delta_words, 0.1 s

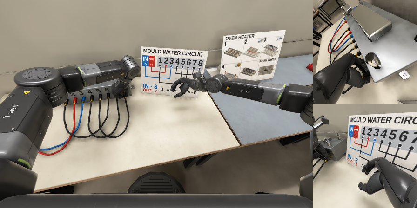R 100 500 463, -63 77 -12, -20 -1 98, 34, tips 14 23 125, 24 71 125, 6 72 125, -10 40 66, -21 39 60. L -190 537 481, 15 98 13, 97 -17 19, 14, tips 14 -30 125, 24 -59 126, 7 -59 126, -10 -42 58, -22 -41 53. Base. Head 0 52. Camera 590, 0 79 61, 100 0 0

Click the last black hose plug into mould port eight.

R right 0 close 1t500500500i500500500m500500501r500500500l500500500 L left 2 up 3 away 3 tipaway 0 close 14t501489497i499506498m499504498r500500499l500500500 B500500500
